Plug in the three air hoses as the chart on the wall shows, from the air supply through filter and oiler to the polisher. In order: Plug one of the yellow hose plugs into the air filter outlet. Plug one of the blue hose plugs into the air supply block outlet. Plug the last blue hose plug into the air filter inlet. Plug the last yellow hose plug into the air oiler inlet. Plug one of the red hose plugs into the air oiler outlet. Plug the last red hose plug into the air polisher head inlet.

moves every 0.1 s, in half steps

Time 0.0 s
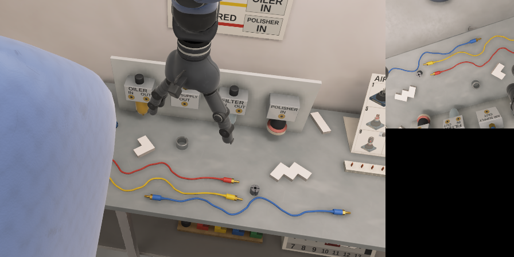C548 R504638378500600499413501549152t500408677i515590678m485590678e577500311

R496498498
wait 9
B500502505
B499506518
B497512534
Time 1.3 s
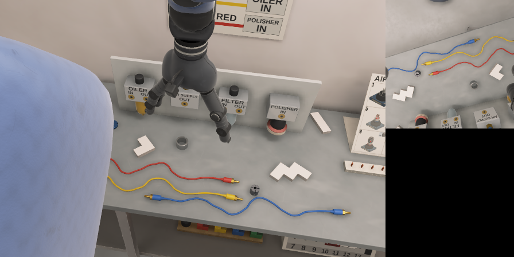C548 R501638379500600499412500547152t500408677i515590678m485590678e575500314

B496517550
B495521561
B495523568
B495524568
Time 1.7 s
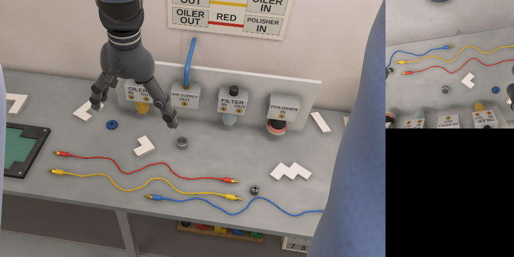C548 R467638385500600499405501532152t500408677i515590678m485590678e552500333

B495522564
B496519554
B497514541
B498508524
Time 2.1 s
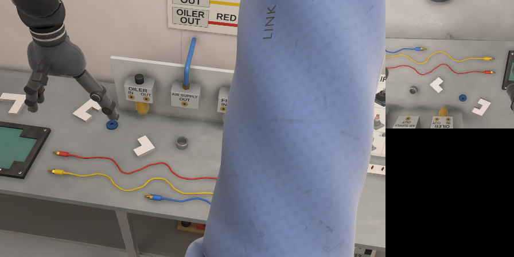C548 R436638385501600499401501517152t500408677i515590678m485590678e529500347

hold
hold
hold
hold
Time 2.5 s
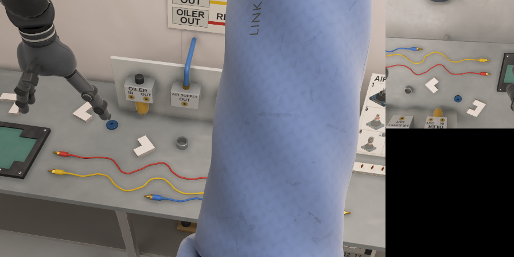C548 R434638385500600499401501515152t500408677i515590678m485590678e526500348

hold
hold
hold
R498498498
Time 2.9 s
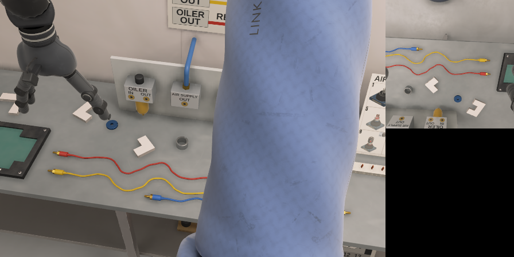C548 R434638385501600499401501515152t500408677i515590678m485590678e526500348

hold
hold
hold
R496508498e500512504
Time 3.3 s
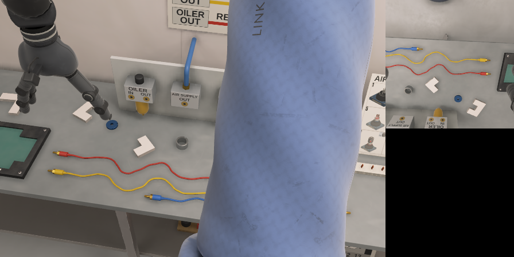C548 R434638385500600499401500515152t500408677i515590678m485590678e527500348

R496524498e500528504
R496540498e500544504
R498550498e500552506
R498550498e500552508
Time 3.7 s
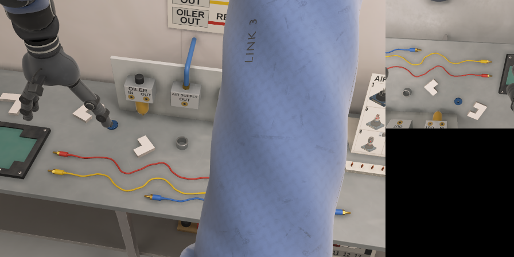C548 R434646385500600499401501515152t500408677i515590678m485590678e526507349

R498544496e500548506
R496540496e500546504
R496540496e500546502
R496532498e502542498
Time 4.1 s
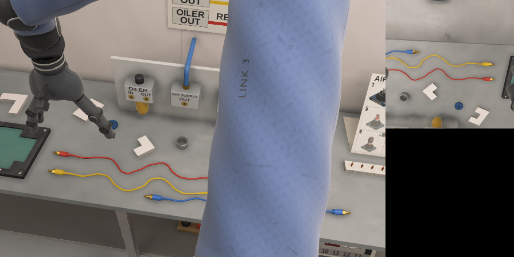C548 R434655385500600499401501515152t500408677i515590678m485590678e526517349

R498516498e502528496
hold
hold
hold
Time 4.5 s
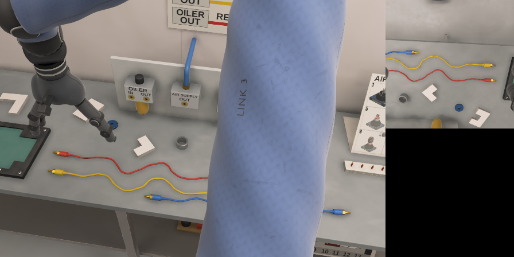C548 R434657385500600499401501515152t500408677i515590678m485590678e527520348

hold
R520514501500510500500t500501500i500499500m500499500
R546528502500520500500t500510500i500490500m500490500
R570542505500530500500t500512500i500488500m500488500e559530514
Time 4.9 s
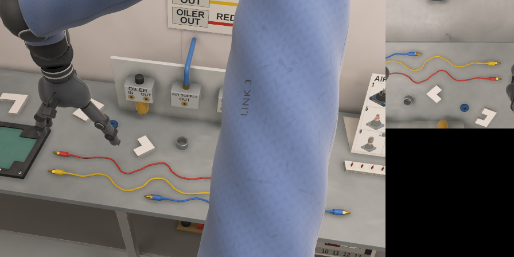C548 R439660386500600499403501522152t500411677i515587679m485587679e531522349

R580548505500534500500t500511499i500489499m500489499e565532511
R584552505500536500500t500508499i500490499m500490499e571536513
R584552505500538500500t500507500i500489500m500489500e571538513
R584552507500538500500t500506500i500488500m500488500e570538509
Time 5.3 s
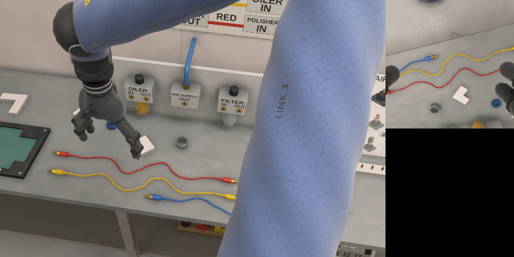C548 R457671387500600499412500547125t500424677i515572678m485572678e545529351

R584552507500536498500t500506500i500488500m500488500
R586552507502536498500t500507500i500488500m500488500
R586552505502538498500t500508500i500488500m500488500e570542501
R586552505500538500500t500508500i500488500m500488500e570542497
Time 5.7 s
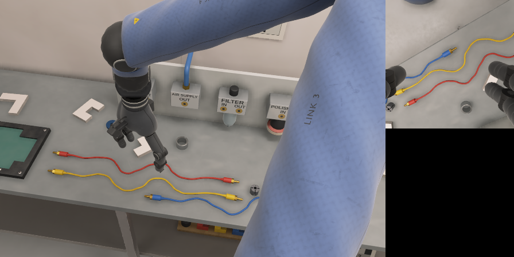C548 R475683389500600499427500569102t500433677i515557678m485557678e560537352

R584550507500536500500t500509500i500488498m500488498e576548495
R584550507500536498500t500509500i500488493m500488493e590576500
R586552507500538498500t500510500i500488488m500488488e596590500
R586552507502538498500t500510500i500487485m500487485e602596494
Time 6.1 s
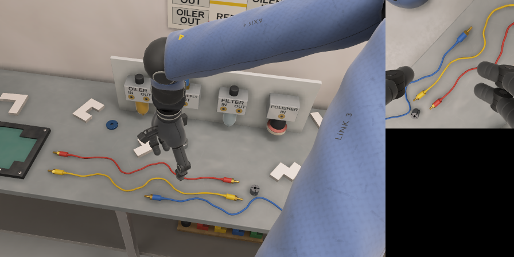C548 R493694391499600499449501586075t500443677i515541671m485541671e578551351

R586552507502536498500t500510499i500489489m500489489e590584486
R584552505500536498500t500512491i500490494m500490494e585586481
R584552505500538498500t500512486i500492498m500492498e583588477
R584552505502538498500t500511484i500495499m500495499
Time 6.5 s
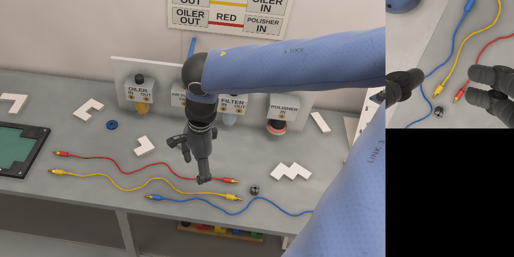C548 R512705393499600499474501596047t500459669i515528661m485528661e597569347

R584554507502536498500t500510489e571578469
R580560505500536498500t500508495e571588467
R576566505500538498500t500507499
R568572505502538498500t500498503
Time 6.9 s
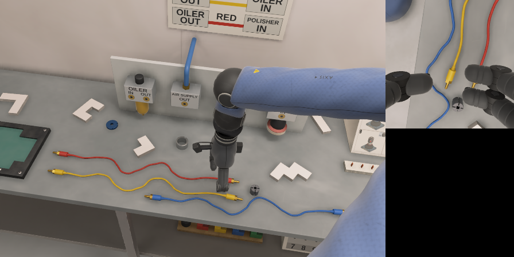C548 R529718394499600499501501600034t500470658i515526660m485526660e611585341

R556576504502536498500t500500501i500495498m500495498
R536572501502528500500t500503499i500499500m500499500e531578485
R520562501502520500500e526574489
R508536498i500502501m500502501e512548496
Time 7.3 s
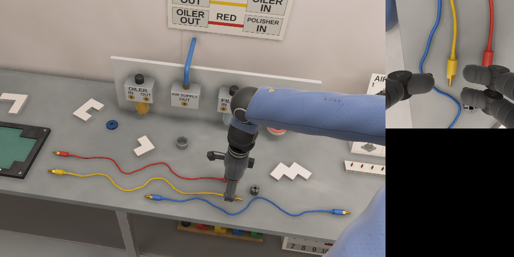C548 R538734395499600499522501598030t500472659i515524660m485524660e616599338

R500510498502504498500t500501500
hold
R496496498
hold
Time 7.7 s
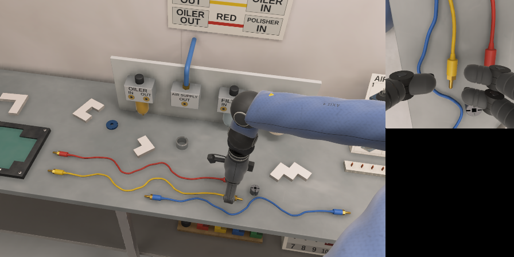C548 R539735395500600500523500597030t500473659i515525660m485525660e617601338

hold
R498496498
R496496498
hold
R496496498
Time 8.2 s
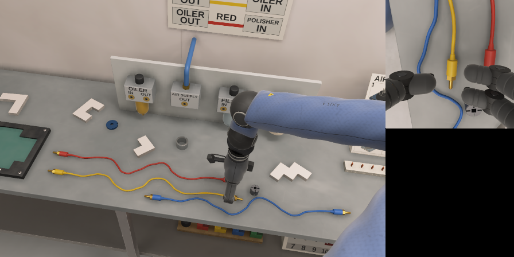C548 R538735395500600500523500597030t500473659i515525660m485525660e617601338

hold
hold
R498528500
R498558502500498500500
R498572500e500570508
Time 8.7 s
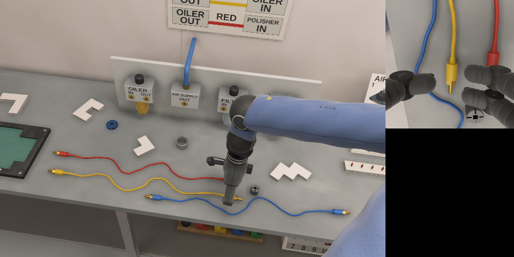C548 R538741395500600500523500597030t500473659i515525660m485525660e616605340

R496560500t500503500i500497500m500497500e506570500
R498544496t500505498i500497499m500497499
R498526496t500503500i500498500m500498500
R498510498t500505498i500496499m500496499
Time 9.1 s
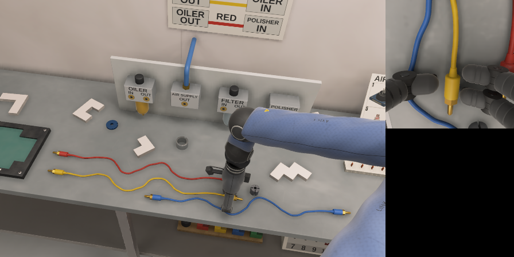C548 R538751395500600499522500597024t500476658i515523660m485523659e616614340

Rt500500501i500500501m500500501
Rt500502499i500497499m500497499
Rt500508496i500493497m500492497
Rt500516491i500486493m500486493
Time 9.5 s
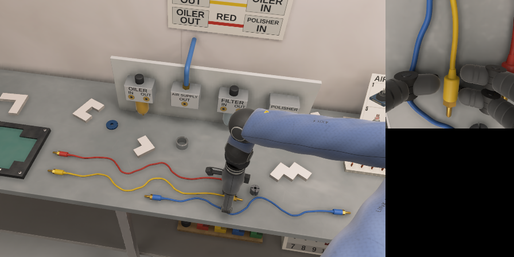C548 R538752395500600500522500597018t500479657i515520659m485520659e616615340

Rt500520489i500483492m500483492
Rt500517491i500485494m500485493
Rt500517491m500485493
Rt500518490i500486494m500484493
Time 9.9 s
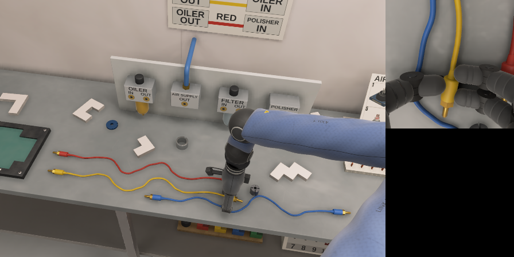C548 R538752395500600500522500597008t500484656i515514657m485516658e616615340

Rt500519489i500485493m500483492
hold
Rt500519488i500484492m500482491
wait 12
R498478500500498500500
R498454502500494500500
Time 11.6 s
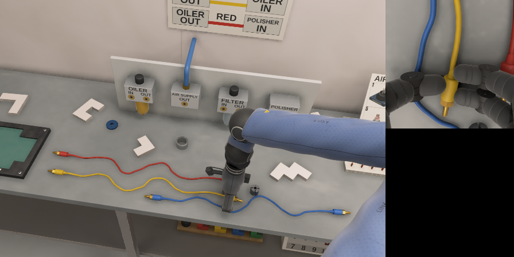C548 R538751396500600500522500598007t500484657i515513658m485515659e616614340

R498444510500482500500
R499450518500468500500t500521487i500484491m500481491e496464502
R501458526500462500500
R503460532500460500500
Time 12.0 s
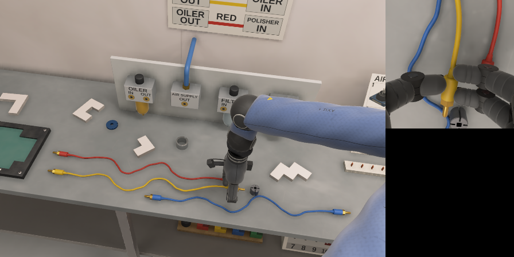C548 R539740399499600500503500600007t500485657i515513659m485515659e616607340

R503462530498460498500
R503460532500462498500
R503462532500462500500
R505462532500462500500e490472506
